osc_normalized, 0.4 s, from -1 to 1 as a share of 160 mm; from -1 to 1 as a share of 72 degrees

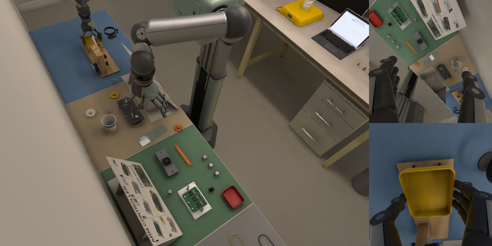R 475 -604 929, 0 6 -100, -100 0 0, 89, tips 0 -57 145, 23 50 147, 0 50 146, -23 50 146. L 559 363 1364, 0 0 -100, 77 -63 0, 126, tips 0 76 145, 23 -74 147, 0 -74 147, -23 -74 147. Base. Camera 801 884 2160, -35 -41 -84, -84 54 8

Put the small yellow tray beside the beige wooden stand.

[0.013, 0.047, -0.095, 0.011, 0.009, 0.007, -0.18, 0.000, 0.000, 0.000, 0.000, 0.000, 0.000, 0.000, 0.000, 0.000, 0.000, 0.000, 0.000, 0.000, 0.000, 0.000, 0.000, 0.000, 0.000, -1.00, 0.000, 0.000, 0.000, 0.000, 0.000, 0.000, 0.000, 0.000, 0.000, 0.000, 0.000, 0.000, 0.000, 0.000, 0.000]
